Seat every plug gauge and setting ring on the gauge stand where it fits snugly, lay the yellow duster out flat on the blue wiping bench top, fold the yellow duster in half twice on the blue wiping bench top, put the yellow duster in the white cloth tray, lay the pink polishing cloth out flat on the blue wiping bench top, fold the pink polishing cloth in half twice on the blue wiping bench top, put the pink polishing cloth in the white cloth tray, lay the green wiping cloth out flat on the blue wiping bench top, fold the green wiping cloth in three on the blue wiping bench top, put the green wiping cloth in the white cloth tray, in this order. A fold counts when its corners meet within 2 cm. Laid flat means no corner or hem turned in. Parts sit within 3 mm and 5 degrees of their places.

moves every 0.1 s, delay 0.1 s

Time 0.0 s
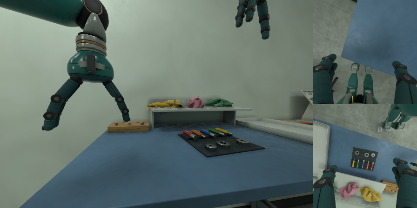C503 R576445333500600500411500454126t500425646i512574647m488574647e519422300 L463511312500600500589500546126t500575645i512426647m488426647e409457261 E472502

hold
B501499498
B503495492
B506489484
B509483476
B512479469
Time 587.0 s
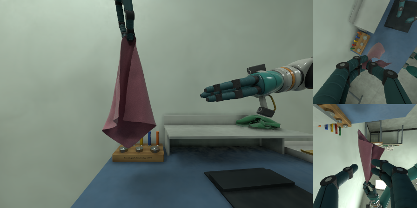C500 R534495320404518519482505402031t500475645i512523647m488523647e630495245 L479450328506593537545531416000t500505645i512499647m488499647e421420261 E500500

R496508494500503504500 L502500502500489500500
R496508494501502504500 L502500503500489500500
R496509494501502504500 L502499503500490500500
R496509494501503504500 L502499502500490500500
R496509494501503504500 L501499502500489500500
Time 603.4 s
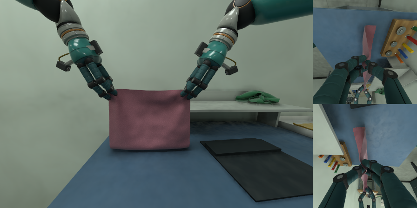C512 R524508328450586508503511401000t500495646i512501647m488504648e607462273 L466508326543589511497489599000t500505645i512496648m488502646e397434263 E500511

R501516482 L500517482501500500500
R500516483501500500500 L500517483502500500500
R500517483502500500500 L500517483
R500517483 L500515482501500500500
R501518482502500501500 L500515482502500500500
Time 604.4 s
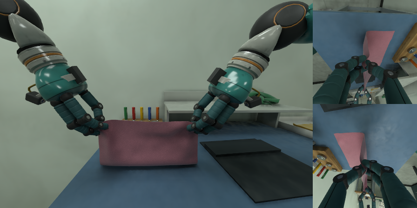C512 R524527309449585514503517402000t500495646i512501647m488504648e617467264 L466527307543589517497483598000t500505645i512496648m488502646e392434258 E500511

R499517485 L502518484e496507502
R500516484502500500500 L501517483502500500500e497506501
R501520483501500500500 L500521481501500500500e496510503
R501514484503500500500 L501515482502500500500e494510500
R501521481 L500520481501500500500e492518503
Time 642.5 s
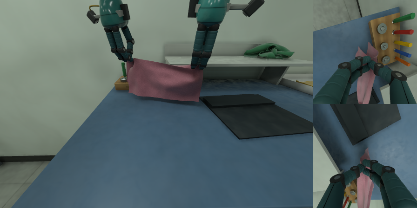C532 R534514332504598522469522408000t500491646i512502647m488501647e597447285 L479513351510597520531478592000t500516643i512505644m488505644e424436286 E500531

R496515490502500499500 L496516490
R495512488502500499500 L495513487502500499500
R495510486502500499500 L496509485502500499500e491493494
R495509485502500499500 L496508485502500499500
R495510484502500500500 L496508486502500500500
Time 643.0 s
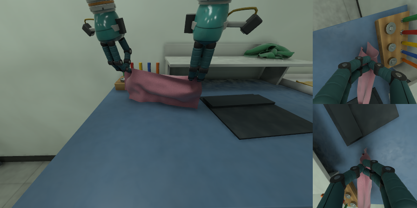C532 R531521326505596526469526409000t500491646i512502647m488501647e597450285 L477521344512596524531473591000t500516643i512505644m488505644e419435284 E500531

R495511484502500500500 L495510486502500500500
R496511485502500499500 L495510486502500499500
R496511487 L494512485502500499500
R496512487501500499500 L494512486
R496512488502500499500 L495512487501500500500
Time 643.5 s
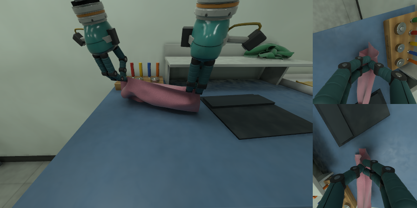C532 R529527319506596529470529409000t500491646i512502647m488501647e596452286 L474526337513595527531470590000t500516643i512505644m488505644e415434282 E500531

R496512488 L495513487501500499500
R496512487501500500500 L495513487502500499500
R496512487502500500500 L495513487
R496513487 L496513487502500500500
R496514487501500499500e492506504 L496514487
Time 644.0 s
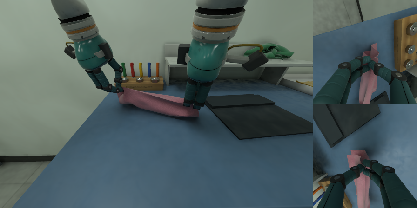C532 R527533312507594532470533410000t500491646i512502647m488501647e594456287 L472533330514594530530467589000t500516643i512505644m488505644e412434281 E500531

R497515487502500499500 L496513488501500499500
R497514487 L496513488502500499500e496503500
R496513486501500499500 L496512487
R496511486501500499500 L496511486501500500500
R495508486502500500500 L494509486502500499500
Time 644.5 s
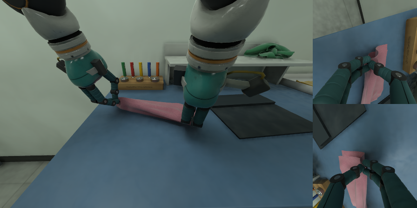C532 R521542299508593535470536412000t500491646i512502647m488501647e586462284 L466542317515593533531464588000t500516643i512505644m488505644e406438276 E500531

R495508485 L493509485
R495507487501501499500 L494507486
R496506490e490502502 L496506489
R499503494
hold
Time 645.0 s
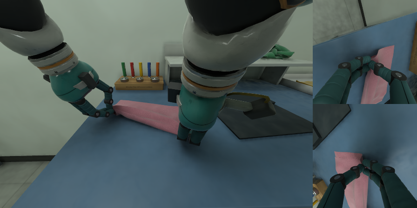C532 R522544299509593536470537412000t500491646i512502647m488501647e586464291 L467543316515593534530463588000t500516643i512505644m488505644e405440279 E500531

R500501499500500500500 L500501499
hold
L500500500501500500500
hold
hold
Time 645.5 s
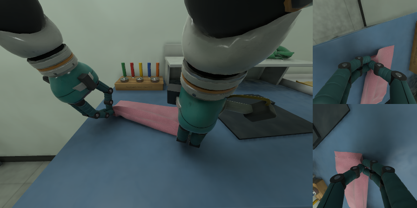C532 R522544298509593537470538412000t500491646i512502647m488501647e585464291 L467544316515593535530462588000t500516643i512505644m488505644e405440279 E500531

hold
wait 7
R500500500499500500500i500489495m500488494 L500501501499500500500t500493498i500505497m500505497
R500500500498500501500t500508495i500497497m500497496 L500502501498500501500t500495499i500497499m500497499
R500501500498500501500t500497499i500508499m500509499 L500502500497499501500t500500502i500485502m500485502
R500502500498500501500t500491500i500514500m500515500 L500502500t500503502i500479502m500479502
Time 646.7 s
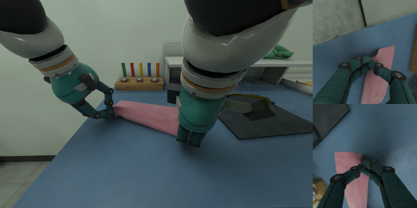C532 R522544298508593535470536412000t500491645i512504646m488502646e586464291 L467544316515593533530464588000t500515643i512503644m488503644e406440280 E500531

Rt500490501i500514501m500515501 L500502500499500500500t500504502i500481502m500481502
Ri500509501 Li500489501m500489501
Rt500497500m500504500 Lt500501501
hold
hold
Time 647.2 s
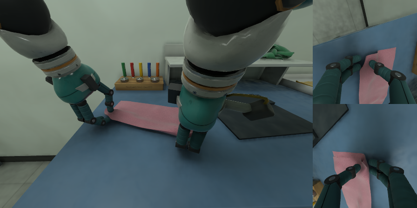C532 R522545298508594534470534411019t500482645i512517647m488517647e587464291 L467545316514594532530465589018t500518646i512483647m488483646e406440280 E500531

hold
hold
hold
R500499500
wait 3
R498497500497500501500t500499500i500501500m500502500 L501497498497500501500t500501500i500499500m500499500
R496495500494500502500 L503494496494500502500e512487502
R494493501491500503500 L506492496491500503500i500499500
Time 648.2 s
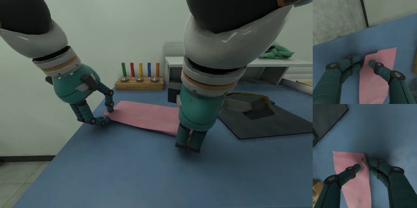C532 R522544298507594532469533411019t500481645i512518647m488517647e587463290 L467545316514594530530467590018t500518646i512483647m488483646e407439280 E500531

R492494502489500503500 L508493497489500504500t500501500
R490496505488500504500 L510496499488500505500
R490501506488500504500 L512500500488500504500
R493506506490500504500 L510506500490500503500
R494509504494500503500 L507510500493500502500
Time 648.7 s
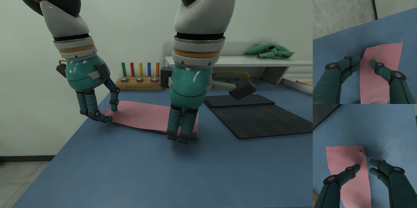C532 R517542299501599513468513406021t500481645i512518647m488519647e588463290 L472542314507599511532487594020t500520646i512482647m488482646e416436283 E500531

R497511502497500501500 L504510500496500501500
R499509501498500500500 L502509501
R500505501
R500502500 L500502500
hold
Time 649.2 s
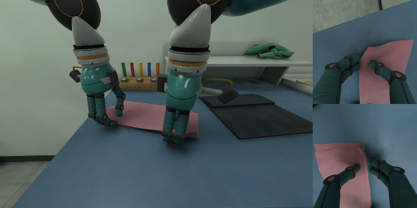C532 R515546300499600506468505406021t500481645i512518647m488519647e588467290 L474546314505600504532494595020t500520646i512482646m488482646e420440286 E500531

hold
Rt500504500i500496500m500496500 Lt500495500i500503500m500503500
R500501500t500505500i500495500m500495500 Li500504500m500504500
R500501501m500495500 L500501499t500495500m500504500
Rt500505500i500495500m500495500 Lt500495500i500504501m500504501
Rt500505500i500496500m500495500 Lt500495500i500504501m500504501
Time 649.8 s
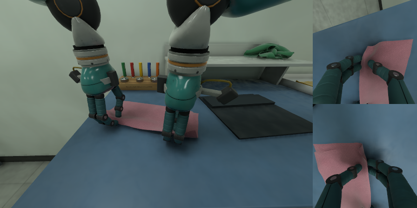C532 R515546300499600506468505406012t500485645i512513646m488514647e587467291 L474546314505600504532494595012t500515646i512486646m488486646e420440286 E500531

Rt500505500i500496500m500495500 Lt500495500i500504501m500505500
Rt500505500i500496500m500495500 Lt500494500i500505500m500506500
Rt500505500i500496500m500495500 L501501501t500494500i500505500m500506500
Rt500505500i500496500m500494500 Lt500494500i500505500m500506500
R499500501t500505500i500495500m500494500 Lt500493499i500506500m500508499
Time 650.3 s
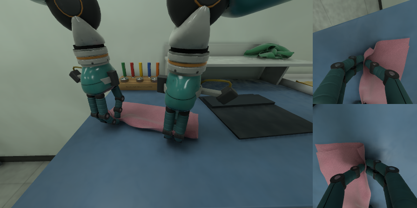C532 R515546300499600506468505406000t500492646i512509647m488508647e587467291 L474546314505600504532494595000t500508646i512491647m488490648e420440286 E500531

Rt500506500i500495500m500493499 Lt500498499i500506500m500504499
Rt500501499i500494499 Li500507499
Ri500493499m500496498 Lt500492497i500505498m500507497
Rt500507497i500495498m500493497 Lt500487494i500507496m500511495
Rt500513495i500493497m500490496 Lt500482492i500511494m500514494
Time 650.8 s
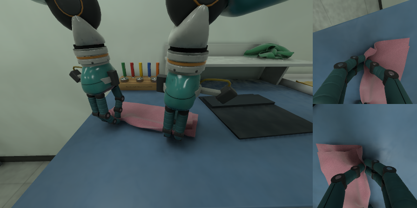C532 R515546301499600506468505406000t500491647i512505648m488505648e587467291 L474546314505600504532494595000t500509647i512494648m488492648e420440286 E500531

Rt500518492i500490494m500487494 Lt500482491
Rt500518492
Rt500517492i500489495
hold
hold
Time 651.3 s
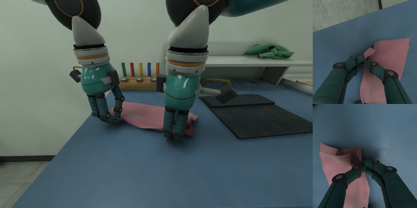C532 R515546301499600506468505406000t500493646i512506647m488505648e587467291 L474546314505600504532494595000t500508647i512493647m488492648e420440286 E500531

R500497501 L500498501
R500492502501500500500 L500493502
R501485503 L500485503501500500500m500514494
R502481504501500500500e503485499 L501481504
R503481505501500500500 L502480506501500499500
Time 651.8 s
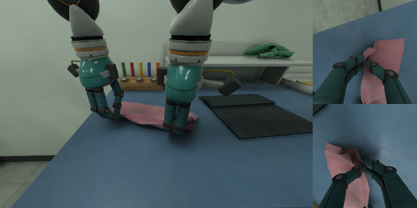C532 R515542301499600507468506406000t500494646i512506647m488505648e588465290 L474542315505600505532494595000t500508647i512493647m488492648e419438285 E500531

R503483506501500499500 L503482507501500499500e501489496
R503482507501500499500 L503483509502500500500
R504482509502500499500 L502484509502500500500
R504483510 L502483510
R504484510502500500500 L502482512501500499500
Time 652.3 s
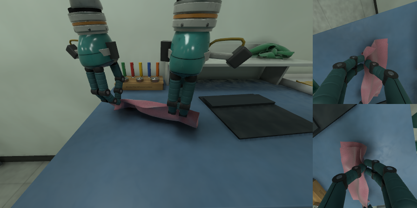C532 R517532305500600510468509406000t500494646i512506647m488505648e589458290 L476532319506600508532491594000t500508647i512493647m488492648e419433283 E500531

R504484511 L503483512502500499500
R504485511502500499500 L503484510502500500500
R504485511 L504485510502500500500
R504485511502500499500 L504485510502500499500
R504485512 L504486511502500499500
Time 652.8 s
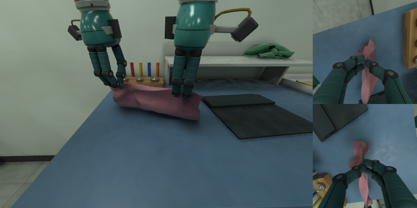C532 R519523311501599513468513406000t500494646i512506647m488505648e591453288 L478523325507599511532487594000t500508647i512493647m488492648e419430282 E500531

R504486513502500499500 L504486513
R504487515 L506487515502500500500
R504488516502500499500 L507488516
R505489517 L506489517502500499500
R505489517502500500500 L505489517502500499500
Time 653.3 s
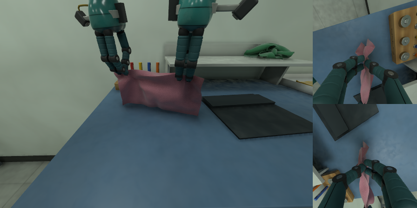C532 R522516319502599516468516407000t500494646i512506647m488505648e591449288 L480516333508599514532484594000t500508647i512493647m488492648e421429282 E500531

R505489517502500500500 L506491516502500499500
R506489516502500499500 L506492515502500500500
R506490516502500499500 L506492516502500500500
R506491516502500499500 L506491516502500499500
R505492513502500499500 L505491513502500499500
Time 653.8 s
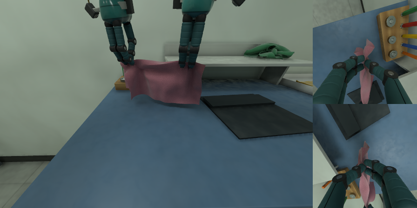C532 R525510328503598519468519407000t500494646i512506647m488505648e591447287 L484511342509598517531481593000t500508647i512493647m488492648e425430284 E500531

R502494508 L503493509
R501497504501500500500 L502496505
R500499501
hold
hold
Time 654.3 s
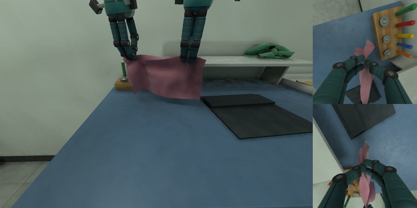C532 R526508331504598521468521408000t500494646i512506647m488505648e591446287 L485508345510598519531479593000t500508647i512493647m488492648e427430285 E500531

hold
hold
L500499501
hold
hold
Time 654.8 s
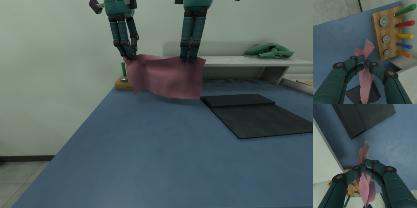C532 R526508331504598521468521408000t500494646i512506647m488505648e591446287 L485508346510598519531479593000t500508647i512493647m488492648e427430285 E500531

hold
hold
hold
hold
hold
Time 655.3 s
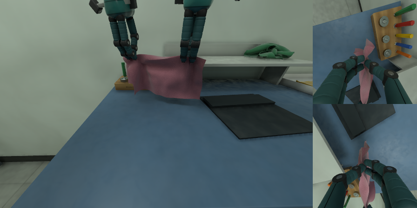C532 R526508331504598521468521408000t500494646i512506647m488505648e591446287 L485508346510598519531479593000t500508647i512493647m488492648e427430285 E500531

hold
R500496500500499500500 L499496498
R499490501501498500500e500492498 L498491497501499499500
R497480501501497501500 L496483496501497499500
R494472500501496501500 L494478494501496499500
R494468501502495501500 L494474494501496499500e492483488
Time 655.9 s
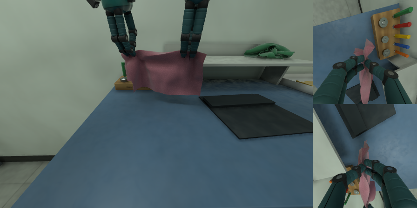C532 R522505326503598522470522407000t500494646i512506647m488505648e587445280 L481506339510597520530478593000t500508647i512493647m488492648e422430278 E500531

R494468502502495501500 L494473494501496499500
R495467501502496501500 L494472495502496498500
R495465501502495500500 L495471494502496498500
R494465500502495500500 L494471493501495499500
R494465500502495501500 L494472493501495499500
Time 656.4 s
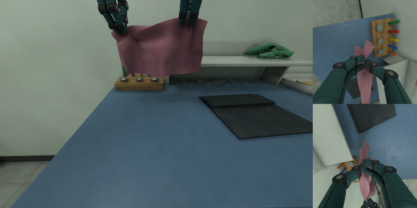C532 R519488327499597526478525406000t500494646i512506647m488505648e586438279 L478491336512596524522474594000t500508647i512493647m488492648e417422272 E500531

R495466501502495501500 L495473494501496498500
R496466501502495501500 L495474494501496498500
R495467500502495501500 L495473494501496499500
R494468499502495501500 L495472494502496499500
R495469500502496500500 L495473494502496499500e497487487
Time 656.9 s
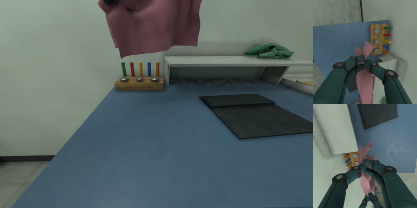C532 R516469327495596529487528405000t500494646i512506647m488505648e583431276 L475476333512596527514472595000t500508647i512493647m488492648e413416266 E500531

R496470502502496500500 L495476493501496499500
R497477502502496501500 L496481496501497499500
R498487501 L497490498500498499500
L499494500
R500497500
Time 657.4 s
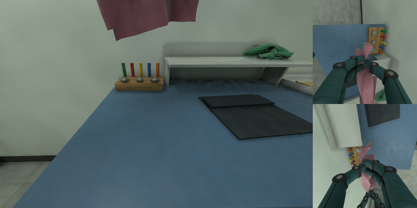C532 R517454333492595531494531405000t500494646i512506647m488505648e583424281 L476464336512595530506469595000t500508647i512493647m488492648e415410266 E500531

hold
hold
hold
hold
hold
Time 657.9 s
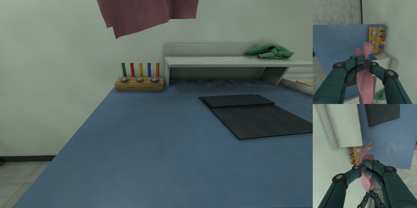C532 R517454333492595531494531405000t500494646i512506647m488505648e583424280 L476463335512595530506469595000t500508647i512493647m488492648e415410266 E500531

hold
Lt500483492i500512495m500513494
Lt500492495i500504497m500505496
Lt500506498i500493499m500494498
Lt500514499i500487499m500487499
Lt500515500i500486500m500486500
Li500490500m500490500
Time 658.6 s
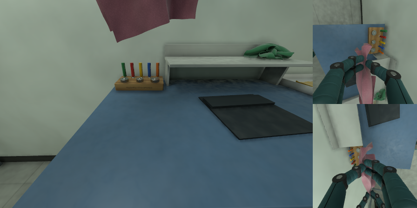C532 R517454333492595531493531405000t500494646i512506647m488505648e583424280 L476463335512595530506469595014t500516645i512485646m488485646e415410266 E500531

Lt500504500i500496500m500496500
hold
L499499500t500499500
R499498500501499501500 L496497499
R499495501502497501500 L491493498
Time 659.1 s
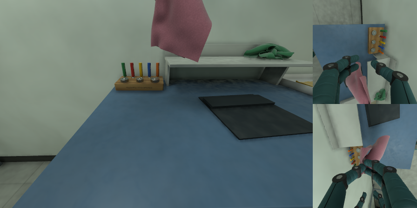C532 R517454333492595531493531405000t500494646i512506647m488505648e583424280 L475463335512595530506469595027t500523646i512479646m488479646e415410266 E500531

R499491501503496502500 L485487496
R499488501503495503500 L479483494500500498500
R499486501504494504500 L476484492499500494500
R499487502504494504500 L476490492497500491500
R499490501502496502500 L481498494496500487500
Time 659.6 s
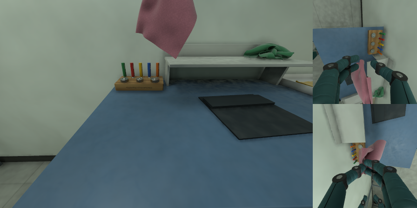C532 R516449334485592535499536407000t500494646i512506647m488505648e585423279 L467456333516594529505469595026t500522645i512479646m488479646e407410261 E500531

R499493501500498501500 L486506496496500485500
R498495500500499501500 L489511496496500484500
R499496500 L492513496496500484500
R500496500500500501500 L492513496495500484500
R500496500500500501500 L492512496495500484500
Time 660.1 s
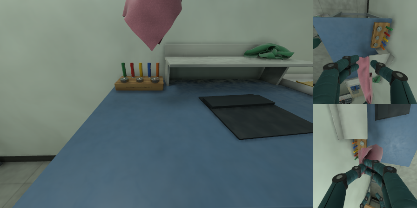C532 R516444334481591536502537407000t500494646i512506647m488505648e586423279 L460460330543587522497477597026t500522645i512479646m488479646e391421256 E500531

R499496500 L491512497496500484500
R499496500 L491513498496500484500
R499496500 L491514497496500484500
R500496499500499501500 L492514495496500484500
R499496499 L492513495496500485500e488514492
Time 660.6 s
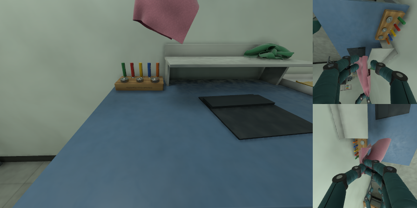C532 R515443334480591536502537407000t500494646i512506647m488505648e585422279 L456466328565574516492486599026t500522645i512479646m488479646e384429253 E500531

R499497499 L493512496496500486500
R499498500 L494509497497500489500
R500499500 L496507498498500493500
hold
hold
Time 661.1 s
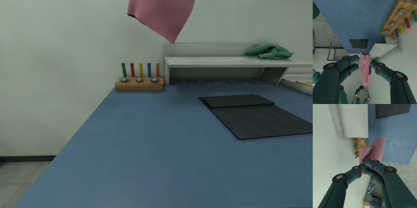C532 R515441334479591536502537407000t500494646i512506647m488505648e585422278 L453471326580559512489494599026t500522645i512479646m488479646e379436249 E500531

hold
hold
hold
E500498
E500482
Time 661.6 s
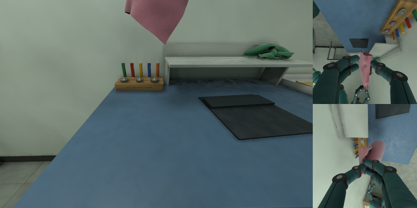C532 R515441334479591536502538407000t500494646i512506647m488505648e585422278 L453471326580559512489494599026t500522645i512479646m488479646e379436249 E500531

E500453
E500421
E500401
E500400
E500420
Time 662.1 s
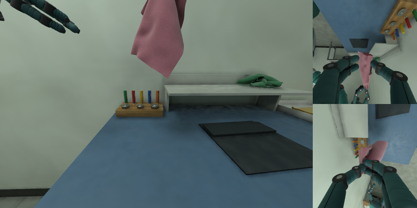C520 R512447328480591537501538407000t500494646i512506647m488505648e581427272 L450477322580559511491494599026t500522645i512479646m488479646e374442246 E500516

hold
hold
hold
hold
hold
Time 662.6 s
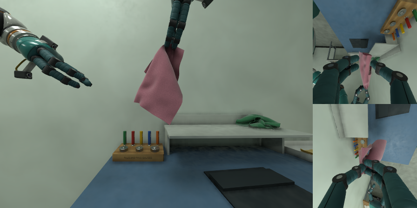C500 R510455329479591536503538407000t500494646i512506647m488505648e580435274 L448485320580559513488494599026t500522645i512479646m488479646e374450243 E500500

hold
hold
hold
hold
hold
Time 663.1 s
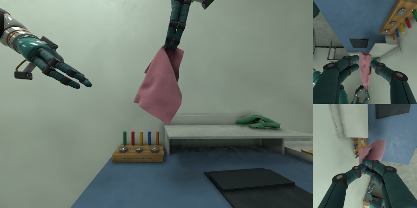C500 R510455329479591536503538407000t500494646i512506647m488505648e580435274 L448485320580559513488494599026t500522645i512479646m488479646e374450243 E500500

hold
hold
hold
hold
hold
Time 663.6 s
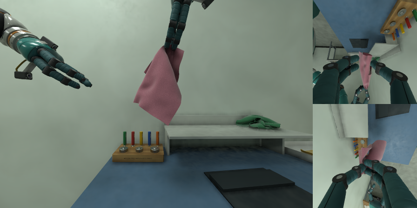C500 R510455329479591536503538407000t500494646i512506647m488505648e580435274 L448485320580559513488494599026t500522645i512479646m488479646e374450243 E500500

hold
Lt500499500
R500498501 L502501500500500497500t500496500i500505500m500504500
R499495501 L505503500500500494500
R497492500 L508506499500500490500i500504500m500504500
R497490499 L511508498500500487500t500496499i500502499
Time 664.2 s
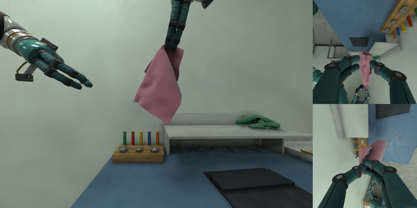C500 R510454329479591536503537407000t500494646i512506647m488505648e579434274 L449486320583554513488494599019t500518645i512483647m488482646e373452243 E500500

R497488499 L512509498501500485500t500499500i500501500
R498488500 L512509499501500485500
R498488501 L512510500500500485500
R498488501 L512510500500500485500t500501500
R497488500 L512510500501500484500
